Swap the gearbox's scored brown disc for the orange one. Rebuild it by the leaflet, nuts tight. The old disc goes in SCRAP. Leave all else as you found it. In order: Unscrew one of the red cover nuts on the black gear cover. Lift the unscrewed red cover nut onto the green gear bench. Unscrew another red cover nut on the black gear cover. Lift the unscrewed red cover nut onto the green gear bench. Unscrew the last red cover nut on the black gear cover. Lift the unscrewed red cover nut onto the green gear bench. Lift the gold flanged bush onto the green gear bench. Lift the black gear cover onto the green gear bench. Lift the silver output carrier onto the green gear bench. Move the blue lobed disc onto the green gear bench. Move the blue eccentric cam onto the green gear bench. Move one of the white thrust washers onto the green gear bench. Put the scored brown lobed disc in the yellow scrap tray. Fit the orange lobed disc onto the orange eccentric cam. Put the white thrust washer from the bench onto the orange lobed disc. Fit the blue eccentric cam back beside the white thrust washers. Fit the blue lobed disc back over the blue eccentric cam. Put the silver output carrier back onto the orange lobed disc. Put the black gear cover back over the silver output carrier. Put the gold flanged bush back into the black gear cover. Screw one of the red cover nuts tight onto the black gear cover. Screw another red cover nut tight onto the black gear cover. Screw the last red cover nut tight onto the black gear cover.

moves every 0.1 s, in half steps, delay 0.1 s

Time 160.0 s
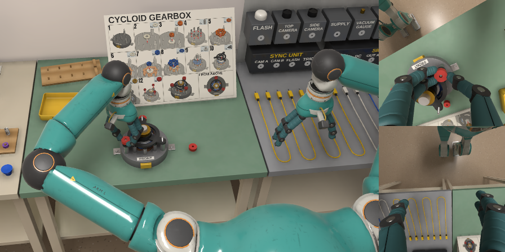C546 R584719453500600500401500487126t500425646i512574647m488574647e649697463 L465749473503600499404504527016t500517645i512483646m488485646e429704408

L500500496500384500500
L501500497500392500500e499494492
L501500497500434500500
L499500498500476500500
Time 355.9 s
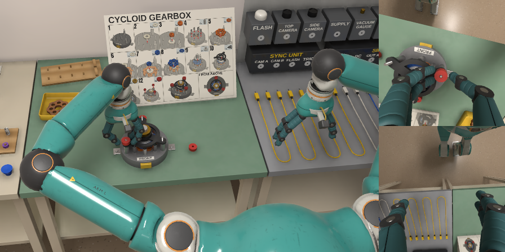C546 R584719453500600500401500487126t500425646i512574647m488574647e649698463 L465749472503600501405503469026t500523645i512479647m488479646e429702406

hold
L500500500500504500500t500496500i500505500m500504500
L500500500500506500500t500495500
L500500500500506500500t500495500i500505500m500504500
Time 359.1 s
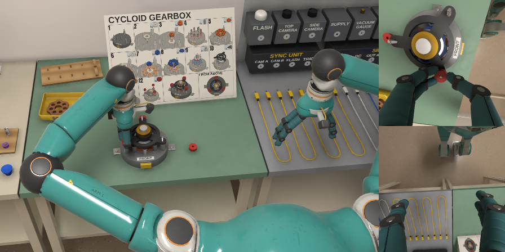C546 R584719453500600500401500487126t500425646i512574647m488574647e649697463 L465750472500600503511503401014t500516645i512485647m488486646e428706407

hold
L504498500500506500500t500467481i500531484m500521489
Le502494499
hold
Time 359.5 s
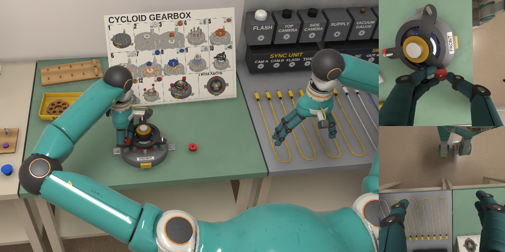C546 R584719453500600500401500487126t500425646i512574647m488574647e649697463 L464750472501600504491504400013t500516644i512483647m488488645e427706406

hold
L505498502500530500500
L505498502500554500500
L507498502500542500500
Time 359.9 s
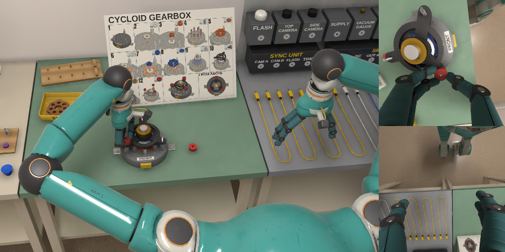C546 R584719453500600500401500487126t500425646i512574647m488574647e649697463 L464750472501600504477504403012t500516644i512482647m488491644e428706406

Li500534482m500515492
L510498498
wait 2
Lt500483493i500519493m500507497
Lt500501500i500501500m500501500
Lt500502500i500499500m500498500
Lt500502500i500498500m500497500
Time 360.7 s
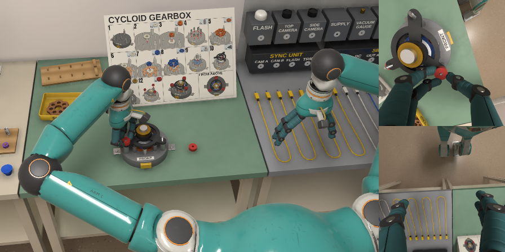C546 R584719453500600500401500487126t500425646i512574647m488574647e649697463 L464750472501600504466504406012t500516645i512481647m488492644e427706406

Lt500502500i500497500m500496500
Lt500507500i500493500m500487501
Lt500510500i500494499m500483501
Lt500506500i500496499m500481501
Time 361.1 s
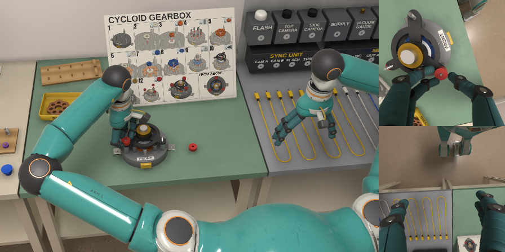C546 R584719453500600500401500487126t500425646i512574647m488574647e649697463 L465750472502600504465504406024t500522645i512476648m488485645e427706406

Li500499499m500489501
Lm500497501
Lm500502501
hold
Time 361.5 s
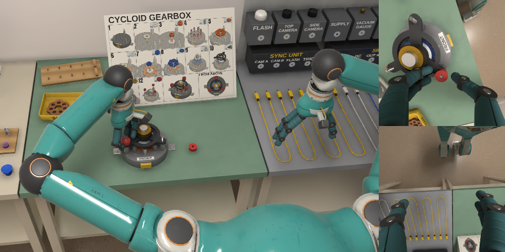C546 R584719453500600500401500487126t500425646i512574647m488574647e649697463 L465749472502600504465504406036t500526645i512474647m488472646e428706406

L500498500
L500496500
L500480500500498500500
L501452502500492500500
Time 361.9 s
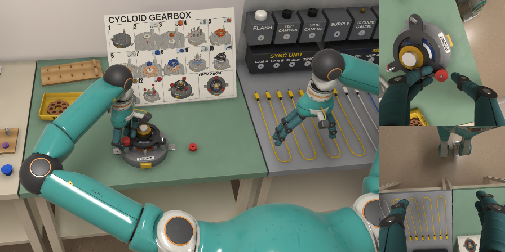C546 R584719453500600500401500487126t500425646i512574647m488574647e649697463 L465749472501600503465504406035t500526645i512474647m488475647e428706406

L506446526498464501500e518480531
L516464565497426499500e535478564
L524482591497400499500e549480584
L526494601498392501500e560482589
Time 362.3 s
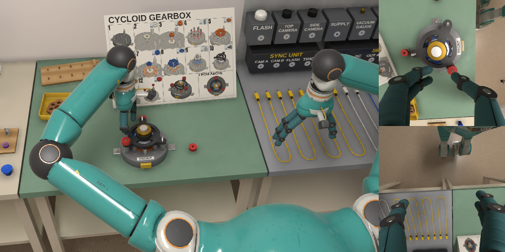C546 R584719453500600500401500487126t500425646i512574647m488574647e649697463 L467739481501600502504502400035t500526645i512474647m488475647e432702414

L525500604498392501500
L525506604500392500500
L523522594500392500500
L518548575500392500500
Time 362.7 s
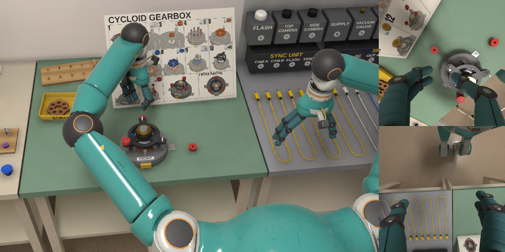C546 R584719453500600500401500487126t500425646i512574647m488574647e649697463 L473740504500600500576500435035t500526645i512474647m488475647e447700433

L510572550502408499500e525522531
L504582522502440499500e499522509
L500576504502470499500e485526499
L498560501502488499500
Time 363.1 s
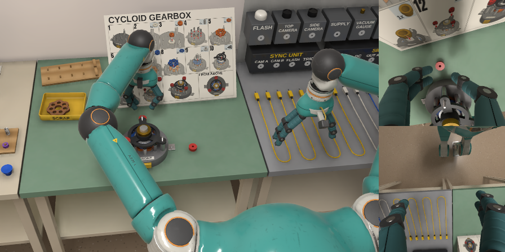C546 R584719453500600500401500487126t500425646i512574647m488574647e649697463 L475755513500600499599500488035t500526645i512474647m488475647e454704442

L500538500
hold
L500502500
hold
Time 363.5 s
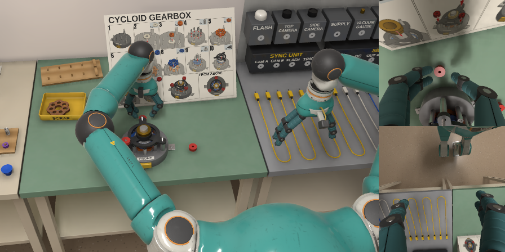C546 R584719453500600500401500487126t500425646i512574647m488574647e649697463 L475762513500600500600500491035t500526645i512474647m488475647e452708442

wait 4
L496514500
L494526500
L496524500
L500514500501500502500
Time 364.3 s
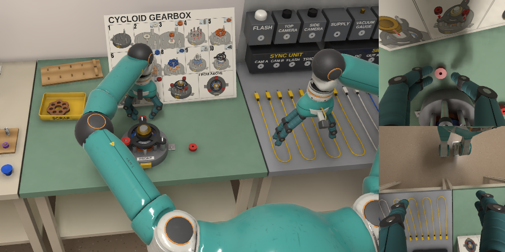C546 R584719453500600500401500487126t500425646i512574647m488574647e649697463 L475765513500600500600500491035t500526645i512474647m488475647e451709442

L500506500
L500502500
hold
hold
Lt500497500i500504500m500504500
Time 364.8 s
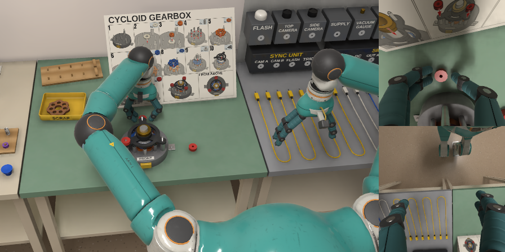C546 R584719453500600500401500487126t500425646i512574647m488574647e649697463 L474767513500600500600500491035t500526645i512474647m488475647e451710442

Lt500496500i500505500m500505500
hold
Lt500496501i500505500m500505500
Lt500496500i500505500m500505500
Lt500496500i500505500m500505500
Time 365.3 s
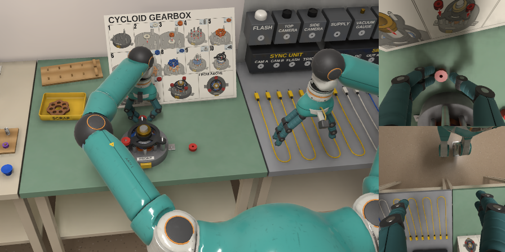C546 R584719453500600500401500487126t500425646i512574647m488574647e649697463 L474767513500600500600500491026t500522645i512479647m488479647e451710442

Lt500495500i500505500m500505500
Li500505500m500505500
Lt500499500i500501500m500501500
Lt500490496i500507497m500508497
Lt500481491i500515494m500515494
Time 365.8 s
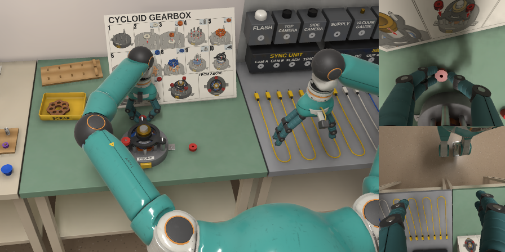C546 R584719453500600500401500487126t500425646i512574647m488574647e649697463 L474766513500600500600500491018t500519646i512484647m488483647e451710442

Lt500474487i500520491m500521491
Lm500520491
L500496500i500520491m500521491
L500474500
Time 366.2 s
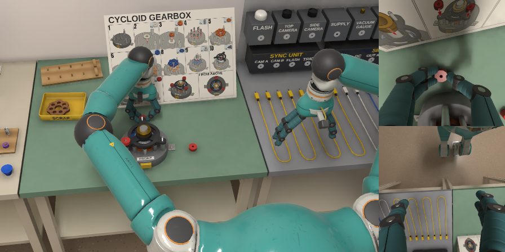C546 R584719453500600500401500487126t500425646i512574647m488574647e649697463 L474767513500600500600500491015t500517645i512485646m488484647e451710442

L500450500500496500500
L500442500500476500500
L500446500500450500500
L502458499500422500500
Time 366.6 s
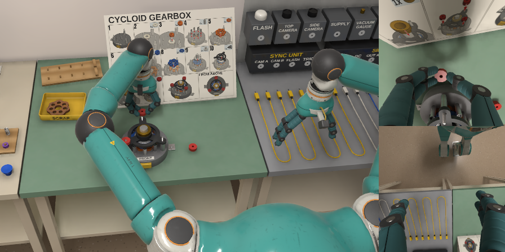C546 R584719453500600500401500487126t500425646i512574647m488574647e649697463 L474758513500600500600500498015t500517645i512485646m488485647e452706441

L501470497500404500500e509476496
L501474497502398499500
L501474497502396499500
L498476494500394500500
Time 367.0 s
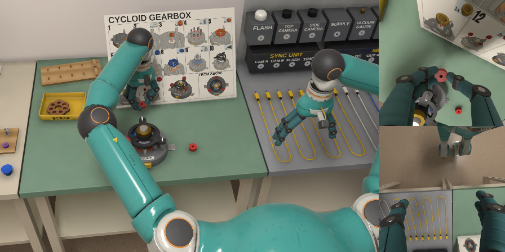C546 R584719453500600500401500487126t500425646i512574647m488574647e649697463 L475749512500600500573500569015t500517645i512485646m488485647e454701441

L500476494500394500500
L501476491500394500500
L501476487502394499500e498480488
L500480483502396499500e495474482
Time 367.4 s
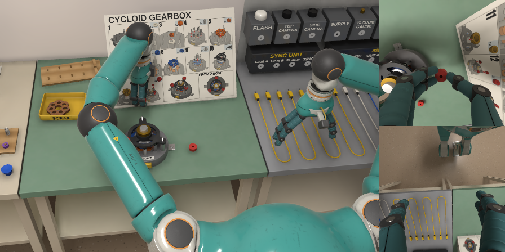C546 R584719453500600500401500487126t500425646i512574647m488574647e649697463 L475744511500600500511500599015t500517645i512485646m488485647e454698440

L501482480499396498500
L501488476499394498500
L501494474500394500500
L501498474500394500500
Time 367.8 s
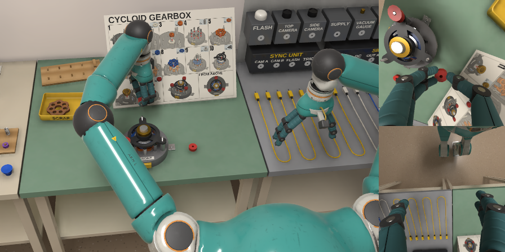C546 R584719453500600500401500487126t500425646i512574647m488574647e649697463 L475741506500600500436500577015t500517645i512485646m488485647e452694436

L503498473500396500500
L501500474500394500500e489484476
L500502478501394497500e491482478
L501502480501394497500
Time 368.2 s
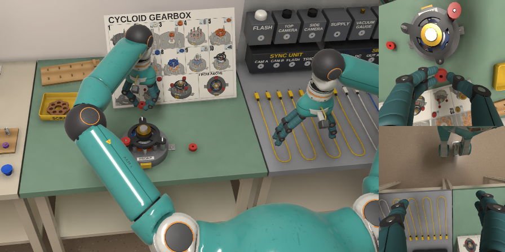C546 R584719453500600500401500487126t500425646i512574647m488574647e649697463 L475740501499600500400499507015t500517645i512485646m488485647e449691431

L502506482500400500500
L500516489500430500500
L499522496499462498500
L499516498499484498500
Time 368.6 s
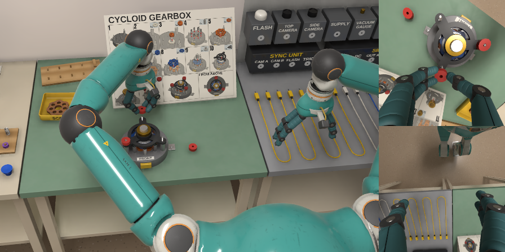C546 R584719453500600500401500487126t500425646i512574647m488574647e649698463 L475742497499600500418500442015t500517645i512485646m488485647e447690427

L500506500500496500500
hold
hold
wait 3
L502502499
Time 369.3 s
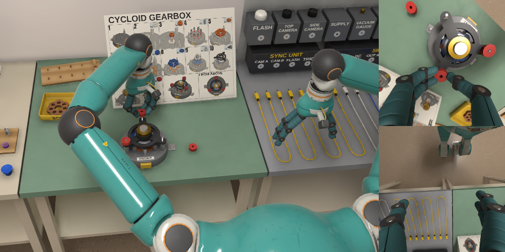C546 R584719453500600500401500487126t500425646i512574647m488574647e649698463 L475744497500600500423500437015t500517645i512485646m488485647e447690427

L501502497
L499504498
L500504500
L500504500
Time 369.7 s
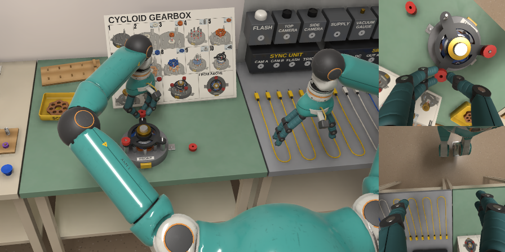C546 R584719453500600500401500487126t500425646i512574647m488574647e649698463 L475745497500600500423500437015t500517645i512485646m488485647e447690427

L500506500
L500508500
L500508500
hold
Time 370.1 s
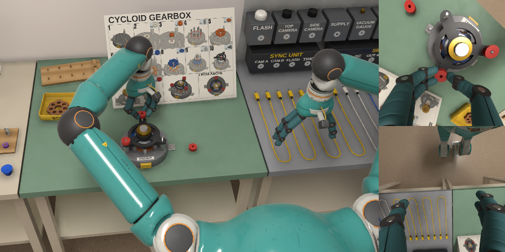C546 R584719453500600500401500487126t500425646i512574647m488574647e649698463 L475746497500600500423500437015t500517645i512485646m488485647e447691427

L499502498
hold
L500500500
hold
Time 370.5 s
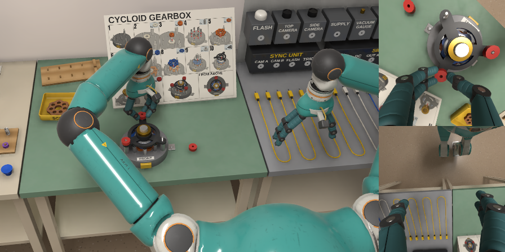C546 R584719453500600500401500487126t500425646i512574647m488574647e649698463 L475747496500600500423500437015t500517645i512485646m488485647e446691427

L500502500
L500506500
L500508500m500522490
L500508500
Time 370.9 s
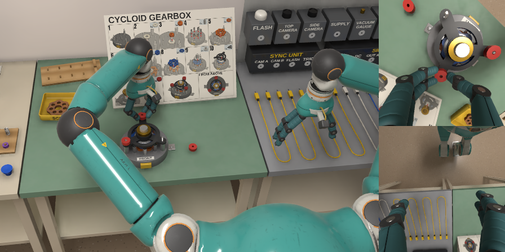C546 R584719453500600500401500487126t500425646i512574647m488574647e649698463 L475748496500600500423500437015t500517645i512485646m488485647e446691427

hold
hold
L500502500500522500500
L500502500500550500500
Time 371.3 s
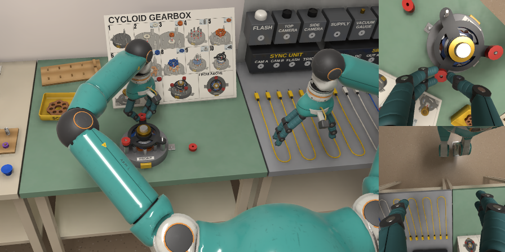C546 R584719453500600500401500487126t500425646i512574647m488574647e649698463 L475748496500600500421500438015t500517645i512485646m488485646e446692427

L498502501499578503500
L498502501499598503500e500504504
L499502503498606501500
L499502503498610501500
